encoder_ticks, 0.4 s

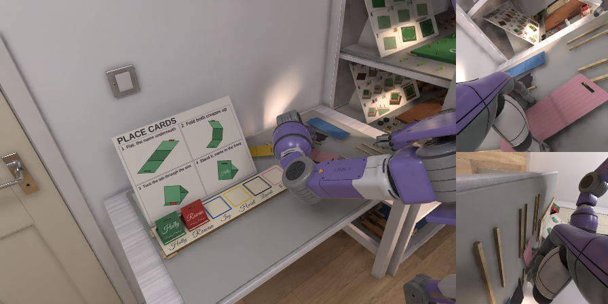R joints 24 80 -36 132 4 -7 -20, 421 -191 871, 86 6 -50, -9 99 -4, 0, tips 22 44 81, 17 48 125, 6 44 74, -10 40 66. L joints 82 18 -57 68 75 -59 -37, 595 -17 829, 3 -8 -100, -34 94 -9, 73, tips 14 -3 125, 21 -91 126, 4 -91 126, -13 -92 122. Torso joints 412. Base. Camera -77 703 1531, 71 -40 -58, -54 -84 -9
2321,2963,1640,3550,2093,1969,1821,0,22,44,81,17,48,125,6,44,74,-10,40,66,2987,2248,1403,2818,2904,1378,1624,73,14,-3,125,21,-91,126,4,-91,126,-13,-92,122,412,0,0,2048

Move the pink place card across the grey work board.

2321,2963,1640,3550,2093,1969,1821,0,22,44,81,17,47,124,6,44,75,-10,40,66,2989,2256,1397,2826,2909,1380,1628,82,15,2,125,21,-95,126,4,-95,126,-13,-96,122,412,0,0,2048
